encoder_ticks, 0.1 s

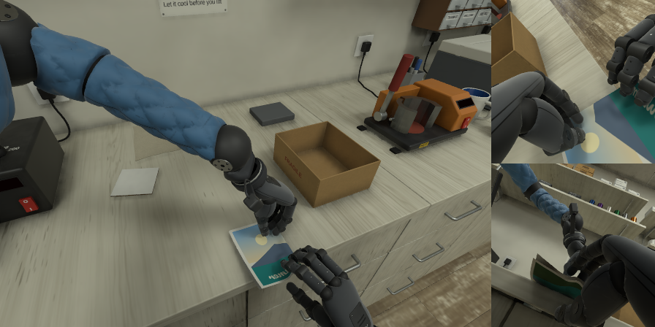R joints 13 29 -51 109 2 23 29, 396 37 7, 40 87 -29, 22 22 95, 44, tips 17 16 124, 26 77 125, 6 76 125, -15 78 121. L joints -59 147 49 115 80 -33 45, 474 105 17, -18 6 -98, -72 67 17, 5, tips 17 -36 123, 24 -57 125, 6 -57 124, -14 -59 121. Torso joints 303. Camera 156 32 456, 72 29 -63, 37 -93 0
2201,2383,1473,3283,2069,2306,2375,44,17,16,124,26,77,125,6,76,125,-15,78,121,1379,3717,2608,3357,2957,1671,2554,5,17,-36,123,24,-57,125,6,-57,124,-14,-59,121,303

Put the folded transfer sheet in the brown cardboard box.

2155,2372,1502,3369,2052,2145,2329,45,17,16,124,26,77,125,6,78,125,-16,78,121,1375,3717,2605,3356,2955,1671,2555,8,17,-36,124,25,-59,125,6,-62,126,-14,-59,121,302
